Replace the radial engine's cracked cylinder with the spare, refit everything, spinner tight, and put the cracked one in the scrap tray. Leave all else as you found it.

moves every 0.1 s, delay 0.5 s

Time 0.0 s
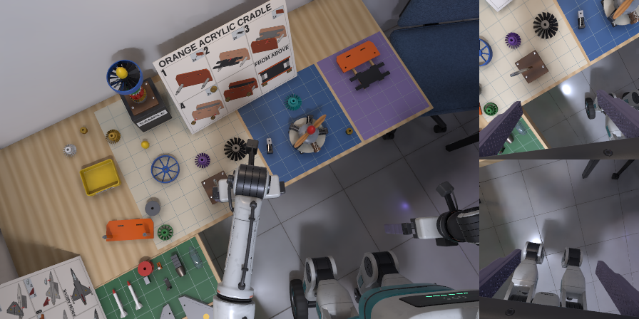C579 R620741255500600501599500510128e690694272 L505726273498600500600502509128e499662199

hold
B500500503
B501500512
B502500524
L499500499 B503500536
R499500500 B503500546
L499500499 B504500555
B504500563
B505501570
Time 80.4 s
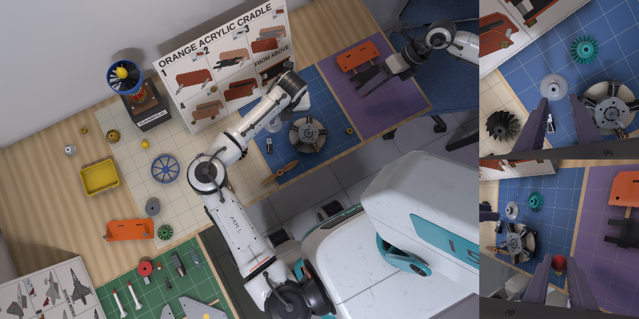C579 R596753356456587477576549542024e685684327 L532763336498600500599502511036e483691280

L526499483499492499500
L524500484499492500500
L522501485500492500500
L519501487500492500500
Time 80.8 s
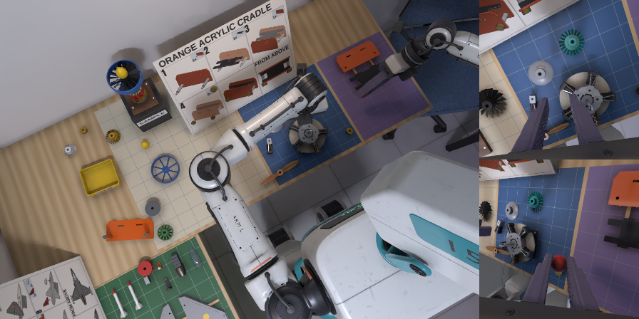C579 R596753356456587477576549542024e685684327 L541755330497600500597503524036e485687282

L516502489500493500500e509500504
L512506492500495500500e507501503
L508511494500496499500e503505501
L505515497e501506500
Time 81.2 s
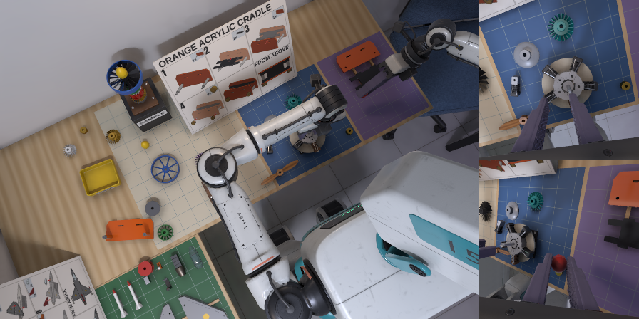C579 R596753356456587477576549542024e685684327 L553755323498600500593502535036e490687284

L502516500e502508500
L501518500
L500519500500500500500
L500518500
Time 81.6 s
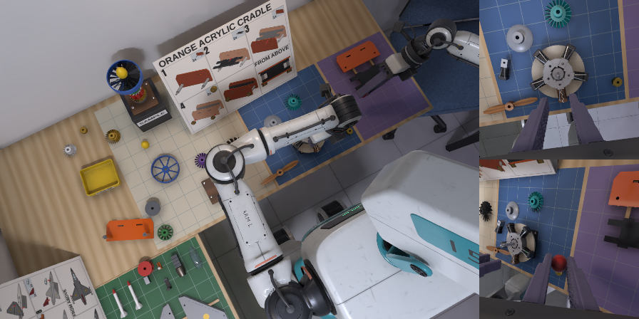C579 R596753356456587477576549542024e685684327 L560756318497600500589503545036e493688286

L500517500
L500515500
L500514500
L500510500
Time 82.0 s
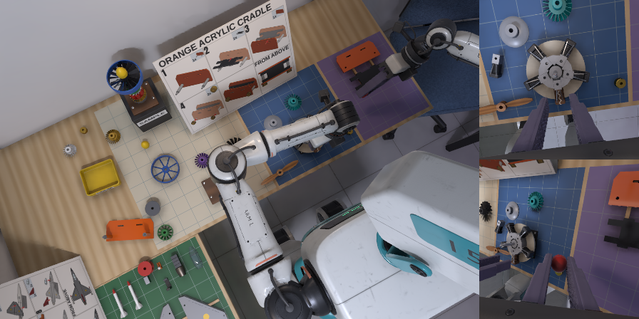C579 R596753356456587477576549542024e685684327 L561763317498600499588502547036e494692286

L500506500
hold
hold
L500500500
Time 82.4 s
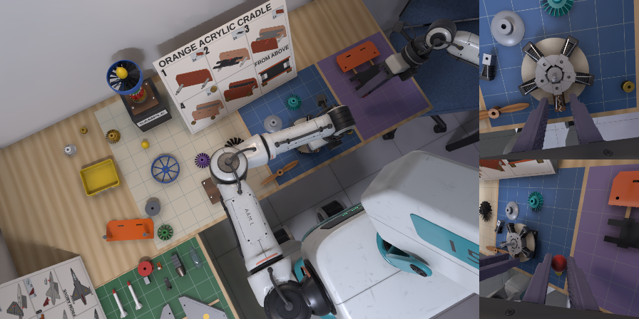C579 R596753356456587477576549542024e685684327 L561771317498600499588502547036e495696286

hold
L500500500500500500464
hold
hold
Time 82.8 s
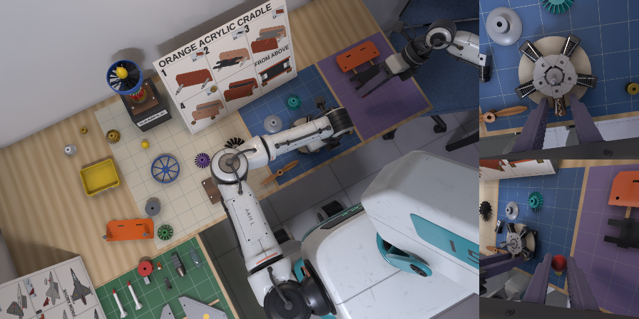C579 R596753356456587477576549542024e685684327 L561774317498600499588502547036e495697285

hold
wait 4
L500499500
L501497500
L500495500
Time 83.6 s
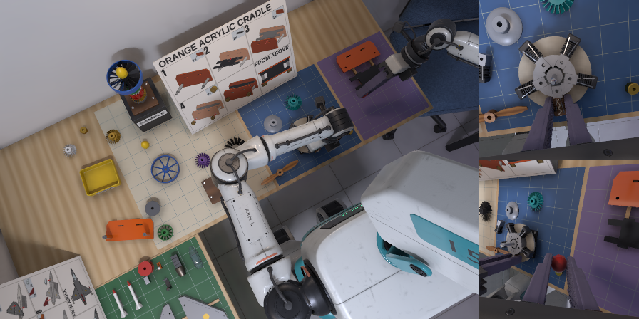C579 R596753356456587477576549542024e685684327 L561774317498600499588502547019e495697285

L500494500
L500493500
L500492500
L500491500
L500491500
L500492500
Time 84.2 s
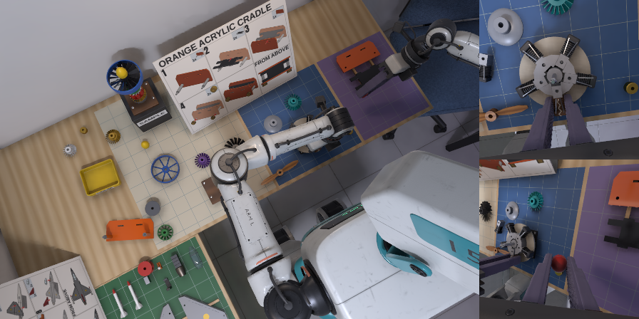C579 R596753356456587477576549542024e685684327 L561772317498600500588502547019e495697285

L501493500
L501495500
L500496500
hold
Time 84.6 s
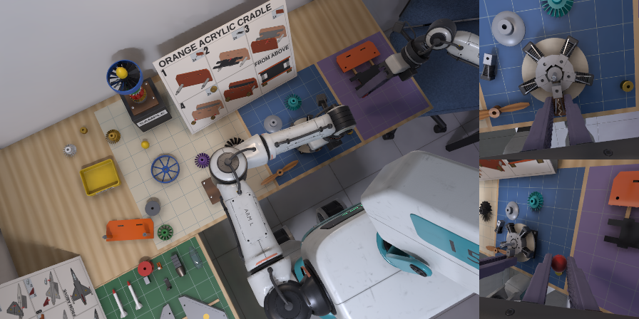C579 R596753356456587477576549542024e685684327 L561769317498600499588502547019e494695286

hold
hold
L499499500
L498497499
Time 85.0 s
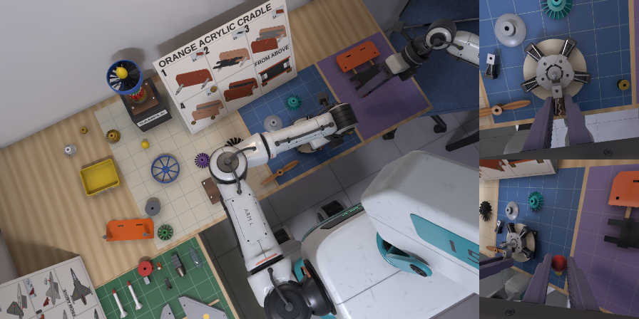C579 R596753356456587477576549542024e685684327 L562766317498600500588502547019e494694286

L497493498
L496490498
L494487497e495491499
L493484496e493489498
L491481495e489488496
L487478494
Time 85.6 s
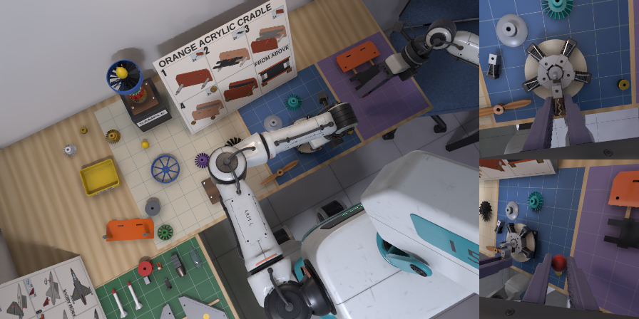C579 R596753356456587477576549542024e685684327 L561765317498600499588502547019e494693286

L483475494
L479473495500500501500
L473474496
L469474496
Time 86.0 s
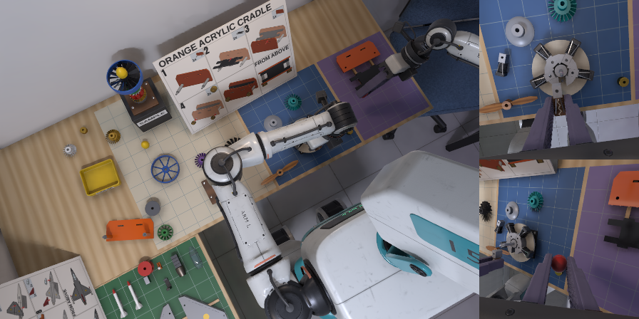C579 R596753356456587477576549542024e685684327 L559759315498600500588502547019e491690285

L464473496500500501500
L460472495500500502500
L457474494
L455477494500500501500
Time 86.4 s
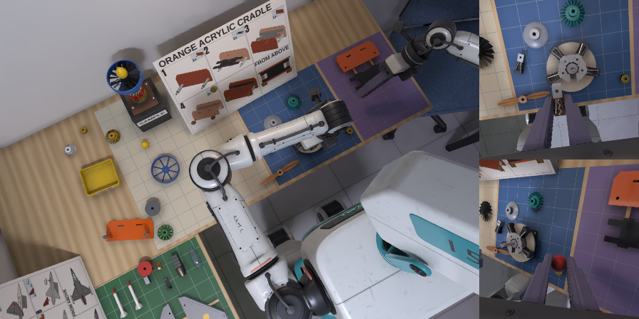C579 R596753356456587477576549542024e685684327 L551749313498600500588502547019e484684282

L453482496e475491471
L452487495500500502500e477492470
L451490494
L452492493501500502500
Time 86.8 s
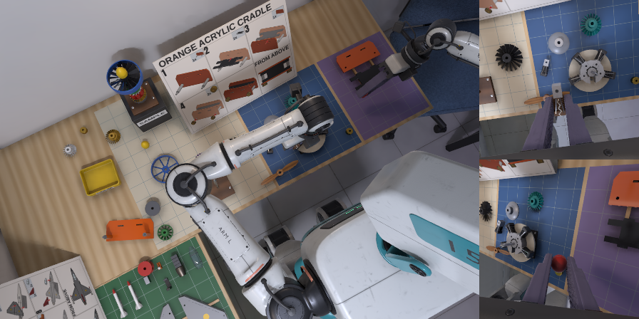C579 R596753356456587477576549542024e685684327 L536737311497600501588502547019e473678273

L451494493
L450495492
L450496493500500501500
L451497493501500502500
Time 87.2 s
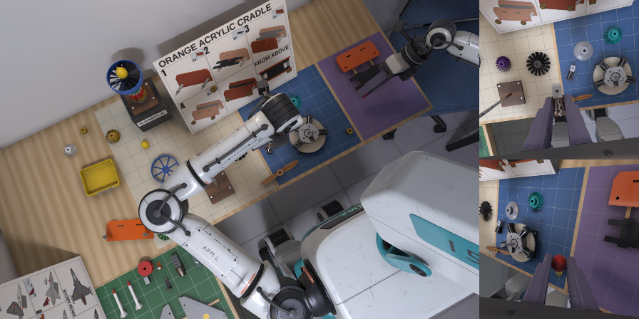C579 R596753356456587477576549542024e685684327 L515728309495600501588503547019e462675260

L452498492
L452499490e492500471
L451501491501499502500e494499473
L450504491
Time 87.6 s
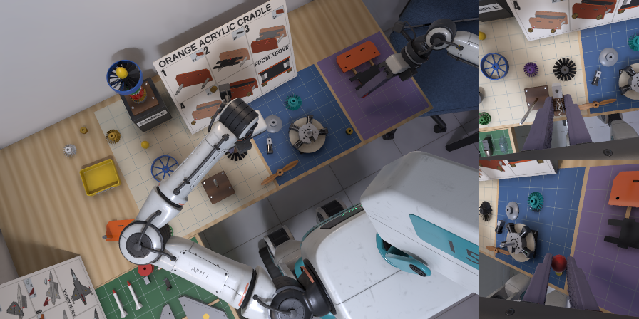C579 R596753356456587477576549542024e685684327 L494725305494600503588504547019e454676245

L450508491501500502500
L450511492
L451513492
L451513492501500502500
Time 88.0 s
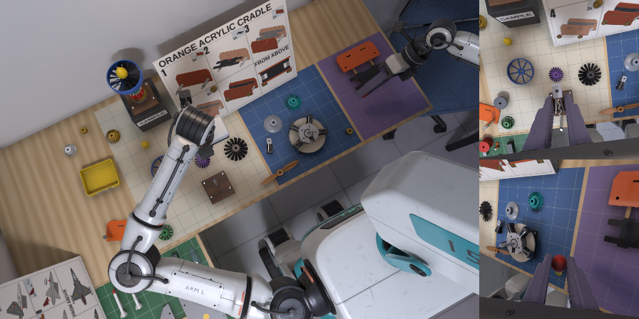C579 R596753356456587477576549542024e685684327 L473724301493600503588504547019e449677232

L452514494
L453514495501500502500e500500493
L454517495e500500495
L455519495501500502500e500504497
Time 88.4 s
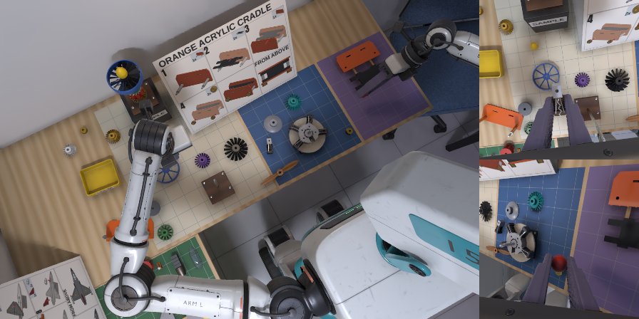C579 R596753356456587477576549542024e685684327 L451727298491600505588505547019e448679222

L456523495501500502500
L457526497
L459530498501500502500
L461533499
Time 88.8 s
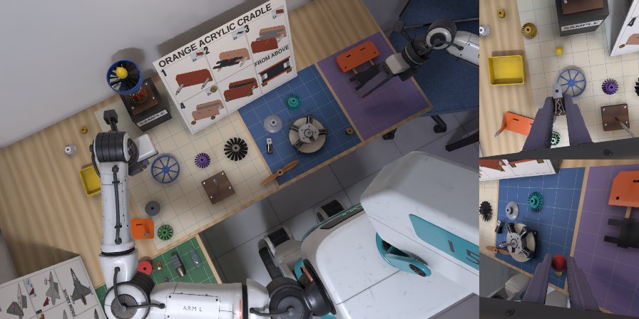C579 R596753356456587477576549542024e685684327 L429734294490599505588506547019e447681218

L466533500
L472533500
L478532500501499502500
L483531501
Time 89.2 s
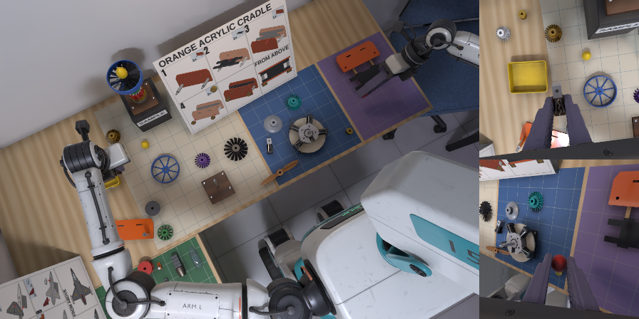C579 R596753356456587477576549542024e685684327 L410744292489599506588507547019e447683219

L489530501
L495528500
L498524500
L500519500
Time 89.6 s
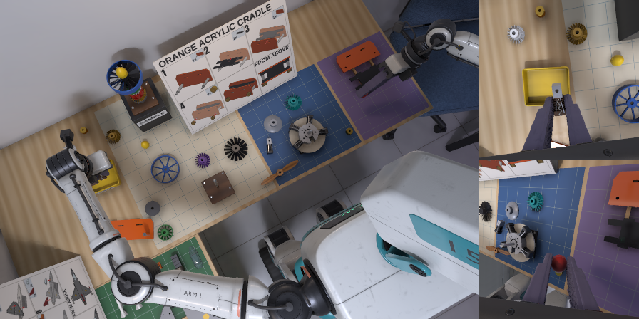C579 R596753356456587477576549542024e685684327 L395758291488599507588507547019e448688227

L501515500
L501512500
L501508500
L501505500
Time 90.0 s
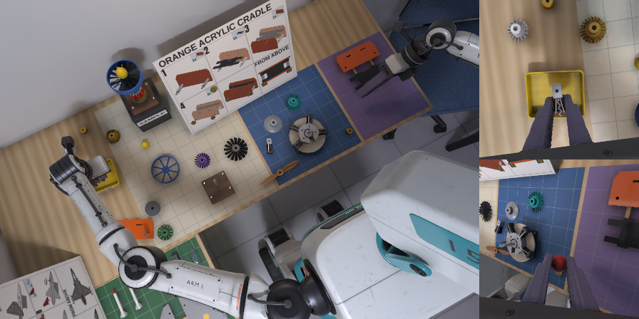C579 R596753356456587477576549542024e685684327 L389771291487599507588508547019e450694232

hold
hold
hold
hold
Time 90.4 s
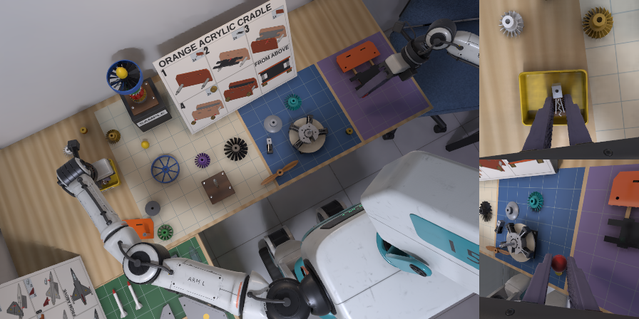C579 R596753356456587477576549542024e685684327 L389778290487599507588508547019e451697233

L500501500500500500519
hold
hold
hold
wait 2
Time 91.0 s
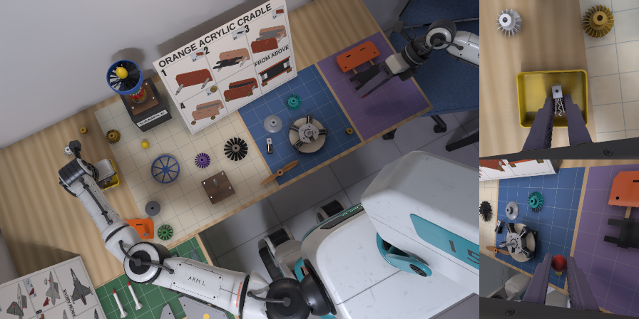C579 R596753356456587477576549542024e685684327 L390779290487599508588508547019e451698233

L500498501
L500496500
L500493500
L500489500
L501485500
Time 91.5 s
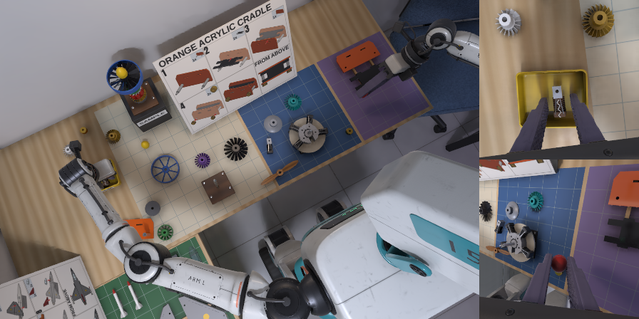C579 R596753356456587477576549542024e685684327 L390780290487599508588508547038e451698233

L501482500e497488494
L501479500500501499500
L503476500
L508472501500501500500
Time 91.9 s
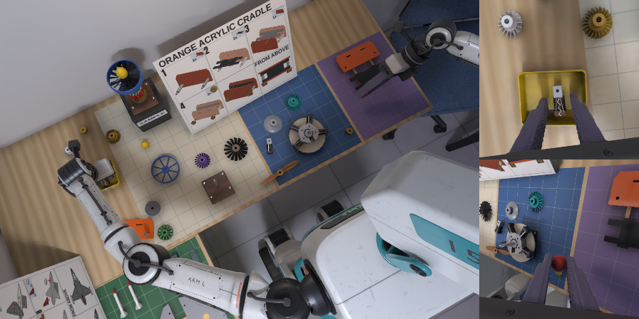C579 R596753356456587477576549542024e685684327 L390778290487599508588508548038e451697233

L513470502499502500500
L519468503499502499500
L524467504499503499500
L529468504499503499500
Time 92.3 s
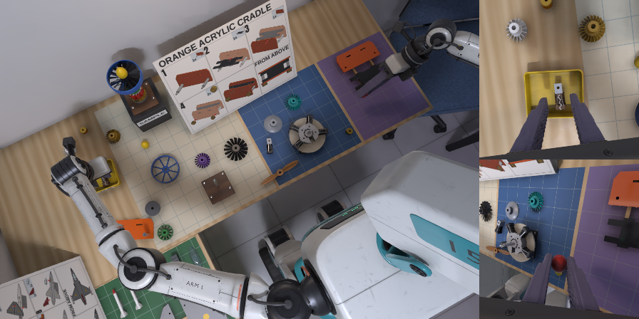C579 R596753356456587477576549542024e685684327 L390769290487599508588508547038e449693231

L534470505499503498500
L537472506499503498500
L540474507499504498500
Re500501500 L542476507499504498500e500490498
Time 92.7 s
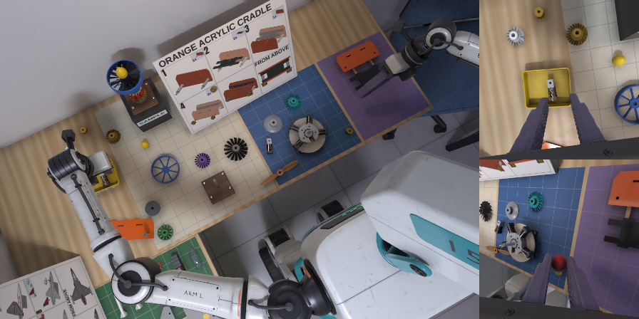C579 R596753356456587477576549542024e685684327 L397756292487599507589508544038e448688226

L544479509499503498500
L544482509498503499500
L544484509498504498500
L544486508499504498500
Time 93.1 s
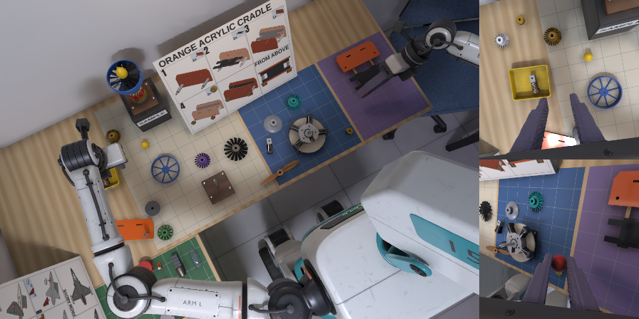C579 R596753356456587477576549542024e685684327 L412742294489599507591508540038e447684221

L545487508499503498500
L546489508499503498500
R500500500 L547490508499504499500e502494514
L547492508499504499500e503492516
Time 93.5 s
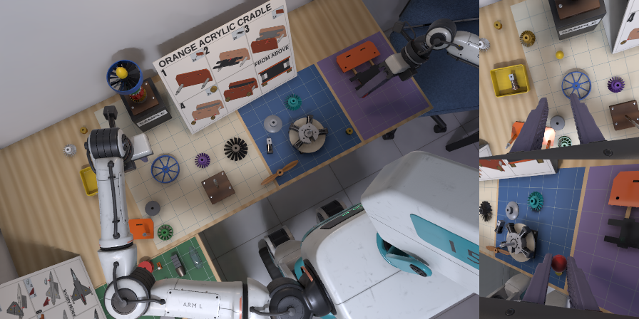C579 R596753356456587477576549542024e685684327 L431733298490599505593508535038e447681221

L546494509499503498500
L546497510498503498500
L546499511499504498500
L545505511499504499500
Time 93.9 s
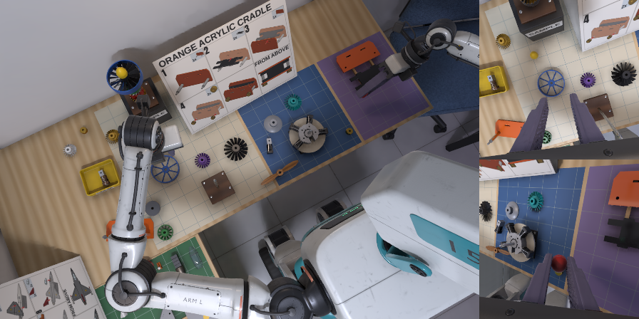C579 R596753356456587477576549542024e685684327 L450728301492600505595506530038e448679225

L544511511499504499500
L544517511499503498500
L542521511499503498500e510505524
L541523510499504499500
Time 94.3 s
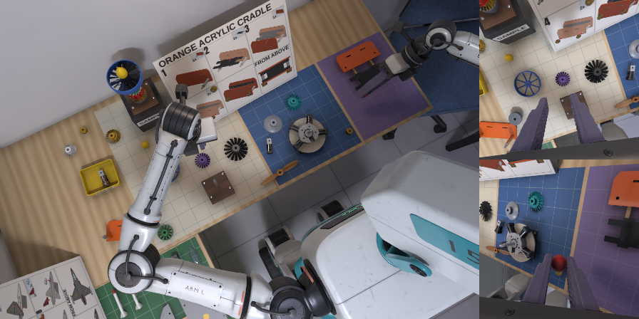C579 R596753356456587477576549542024e685684327 L471726306493600503597506525038e450677234

L540524510500504499500
L538526508500503498500
L535528506499503498500
L533531505499503499500
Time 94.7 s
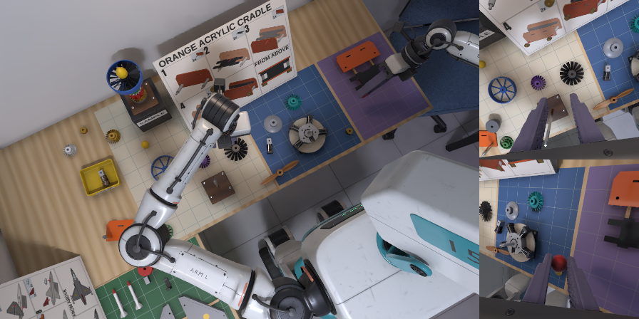C579 R596753356456587477576549542024e685684327 L490731311495600502598504520038e453679246

L531533505500503499500
L527534505
L522534504500502499500e512515512
L516534503e510513509
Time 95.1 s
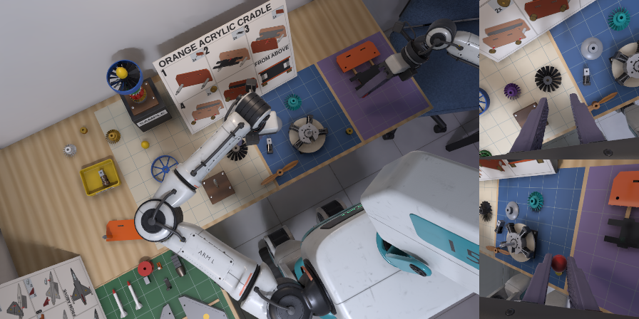C579 R596753356456587477576549542024e685684327 L507742314497600501599503514038e459682257

L511533502
L507530500
L504527500
L502523500
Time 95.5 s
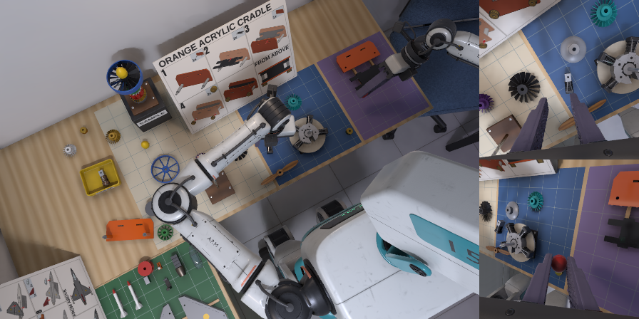C579 R596753356456587477576549542024e685684327 L520757317497600500599503511038e466690265

L501520500
L500516500
L500512500
L500508500
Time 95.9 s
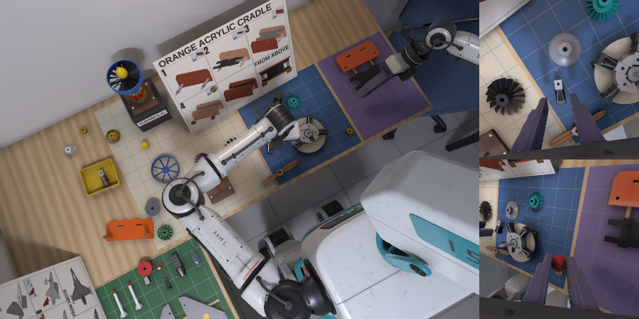C579 R596753356456587477576549542024e685684327 L524771317498600500599502510038e469696268

L500505500
hold
hold
hold
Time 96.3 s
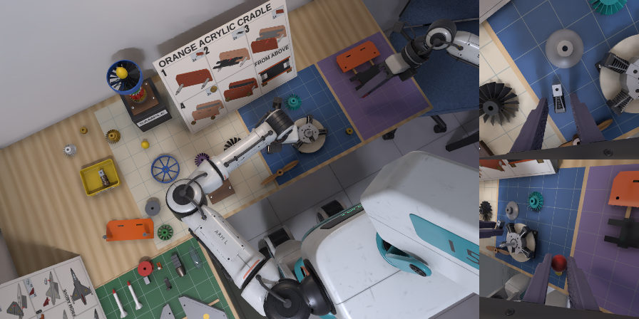C579 R596753356456587477576549542024e685684327 L525779317498600500599502510038e470701268

L500500500500500500462
hold
hold
hold
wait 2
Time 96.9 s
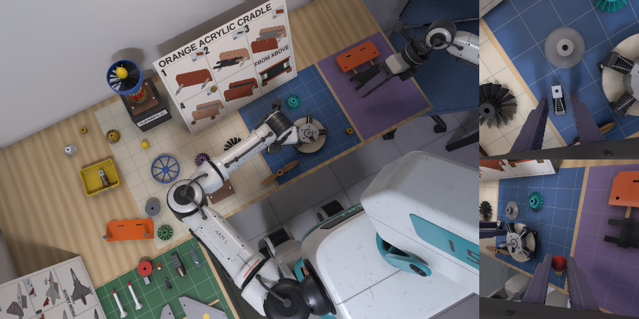C579 R596753356456587477576549542024e685684327 L525781317498600500600502510038e471702268

hold
hold
L500498500
L500497500
L500495501
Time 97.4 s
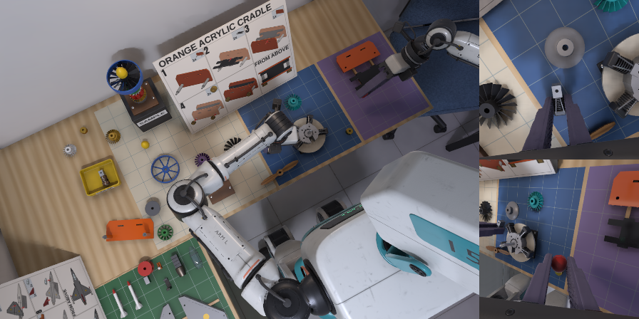C579 R596753356456587477576549542024e685684327 L525781317498600500600502510019e471702268

L500492501
L501489500500499500500
L501487500500497500500
L501485500500495500500
L502483500500494500500
L507481498499494500500
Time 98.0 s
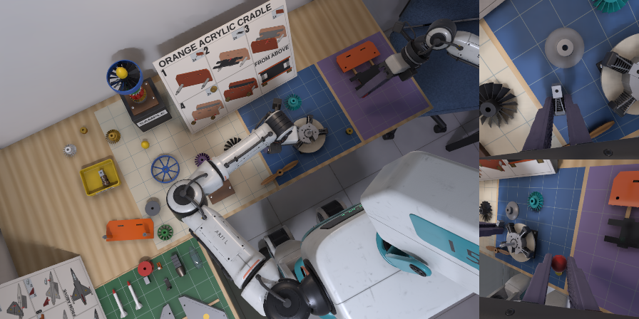C579 R596753356456587477576549542024e685684327 L525780317498600500599502510019e471702268

L512479496499495500500
L516480495500495500500e507489509
L519483495500494500500
L523487495500494500500
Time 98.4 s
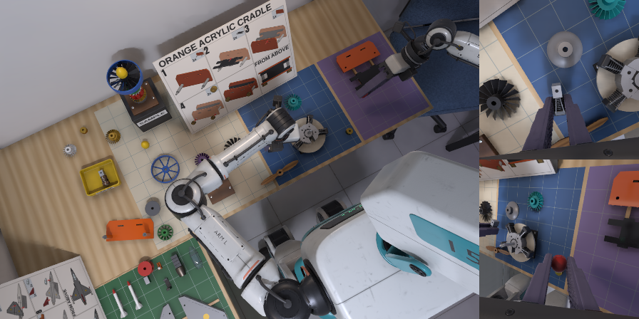C579 R596753356456587477576549542024e685684327 L525774317498600500599502514019e470700268

L526491496500494500500
L527495497500494500500
L526497498500494500500
L526498499500494499500
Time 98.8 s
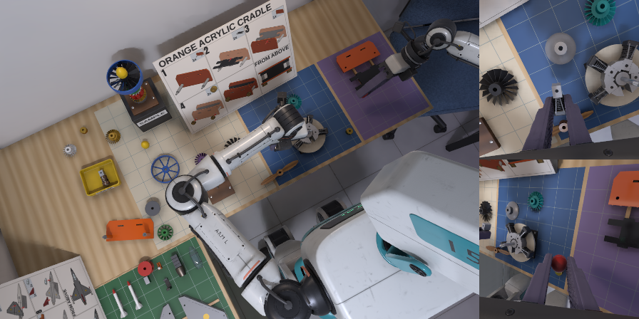C579 R596753356456587477576549542024e685684327 L530765316498600500597502522019e472696270

L527499499500494499500
L527501501500494500500
L525502503500494500500
L521504505500494500500
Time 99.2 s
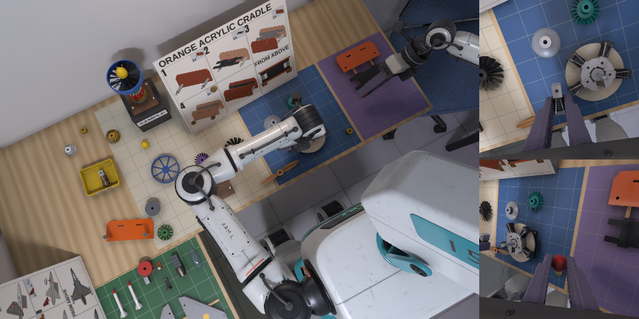C579 R596753356456587477576549542024e685684327 L541761314497600500595502531019e478695276

L517507506500496499500
L512509505501498499500
L507510504501498500500
L504510503
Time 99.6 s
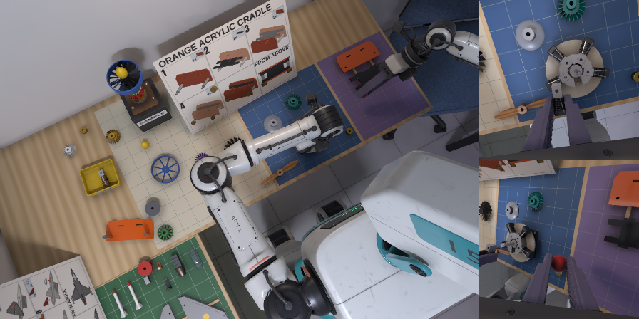C579 R596753356456587477576549542024e685684327 L552761314498600499592502540019e486696281

L502509502
L501506500e499499500
L500503499
hold
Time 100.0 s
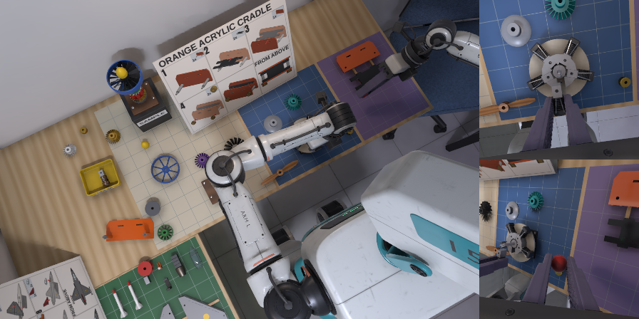C579 R596753356456587477576549542024e685684327 L560764316498600499589502546019e493698285

hold
hold
L500501500
L501502500
